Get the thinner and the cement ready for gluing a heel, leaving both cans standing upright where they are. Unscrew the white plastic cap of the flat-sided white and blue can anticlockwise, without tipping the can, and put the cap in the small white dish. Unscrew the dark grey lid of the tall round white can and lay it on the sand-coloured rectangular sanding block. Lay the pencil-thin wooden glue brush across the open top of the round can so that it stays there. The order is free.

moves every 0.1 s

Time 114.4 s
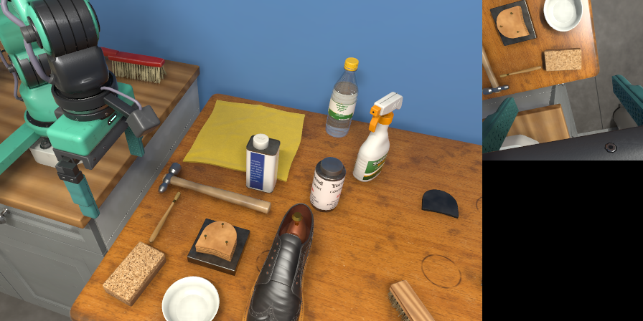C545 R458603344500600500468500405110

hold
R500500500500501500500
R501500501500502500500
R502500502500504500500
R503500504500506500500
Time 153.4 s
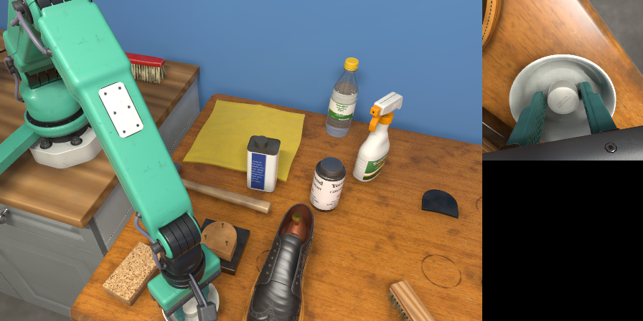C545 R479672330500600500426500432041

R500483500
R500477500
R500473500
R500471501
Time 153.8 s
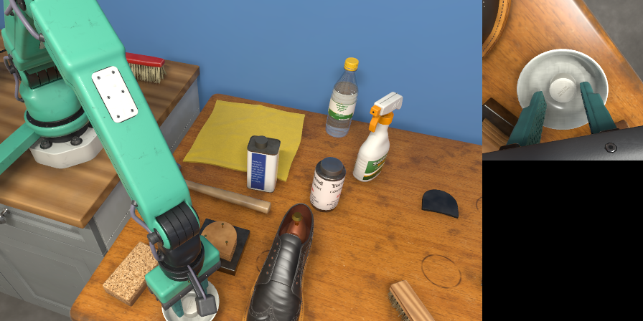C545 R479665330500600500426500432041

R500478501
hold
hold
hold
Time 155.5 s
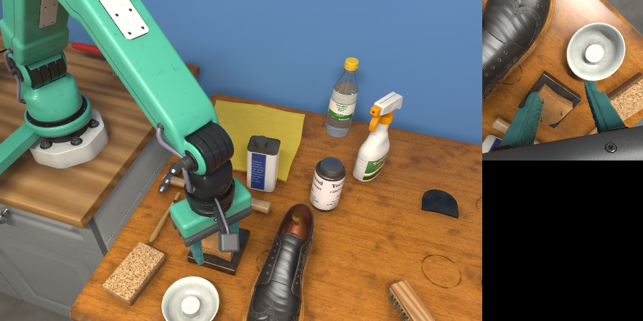C545 R492640342500600500414500449051

R545472541500516500500
R547475543500516500504
R549479544500516500500
R550482545500517500503
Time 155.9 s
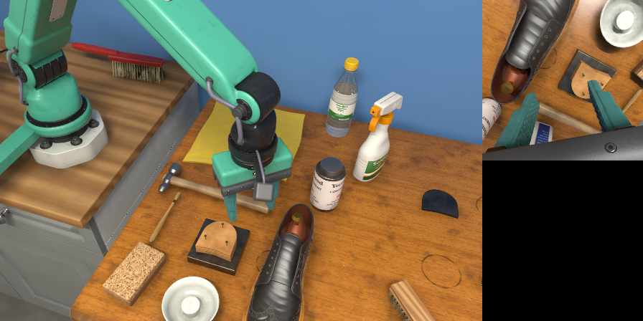C545 R508631356500600500406500465058

R550485545500517500500
R550488546500516500503
R549493546500516500500
R549496547500516500500
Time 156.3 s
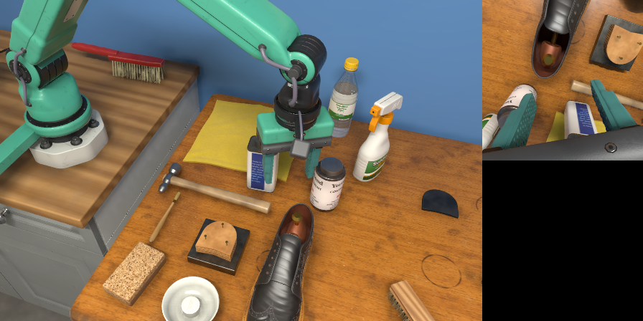C545 R524627371500600500401500484064

R547501545500516500500
R545504543500515500500
R540509539500512500500
R534513534500509499500
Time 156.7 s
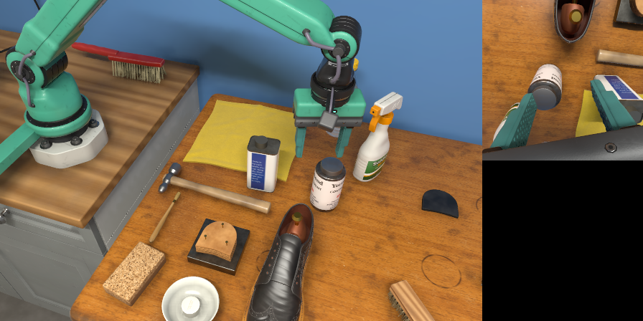C545 R539628385500600500400500501064

R527518527
R520521521
R514521514
R508519509500500500500
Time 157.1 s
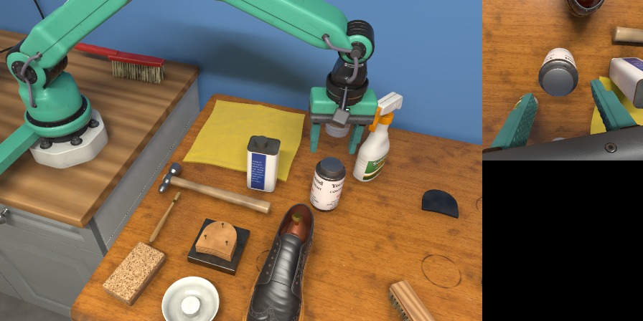C545 R547634393500600500400500505064

R504515504
R501511501
hold
R500503500
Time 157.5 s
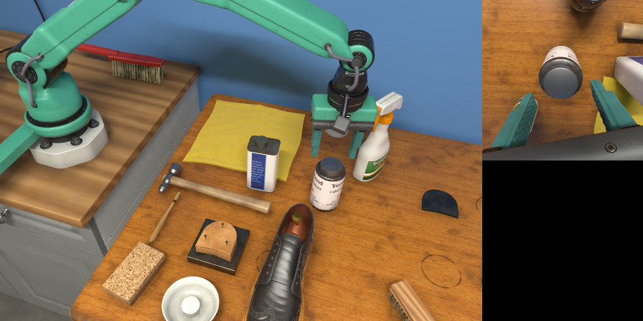C545 R548638394500600500400500505064

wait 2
R500500500
hold
R500501500
R500502499
R501505499500500500497
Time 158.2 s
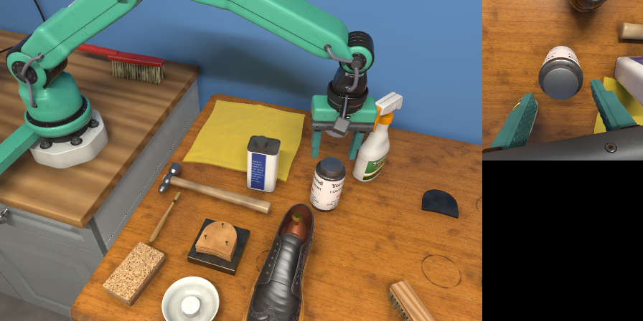C545 R548639394500600500400500505064

R501509498
R501512498
R500515498
R500516499500500500497
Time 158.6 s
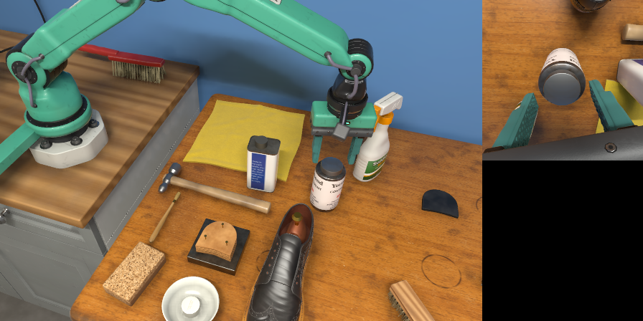C545 R548642394500600500400500505061

R500515500
R500513500
R500509500
R500506500
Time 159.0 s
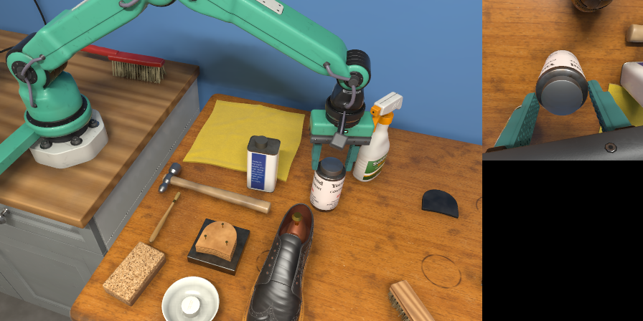C545 R548647394500600500400500505058

hold
hold
hold
R500500500500500500489
hold
